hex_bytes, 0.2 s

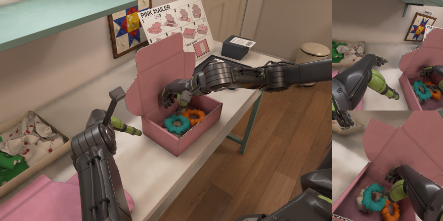R 25 506 619, -13 98 11, -72 -17 67, 33, tips 15 23 124, 21 71 125, 4 71 125, -13 72 122, -28 73 110. L -121 450 486, 45 66 60, 80 0 -60, 96, tips 15 12 123, 21 -104 125, 4 -106 125, -13 -106 122, -28 -104 102. Base. Camera 596, 0 64 77, 100 0 0

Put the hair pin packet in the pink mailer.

79E7C675C8008008009F78077EB80280080080080081680180C80B7F480080F800800800800800800800000800800800800800800800800800800800800800800800800800800
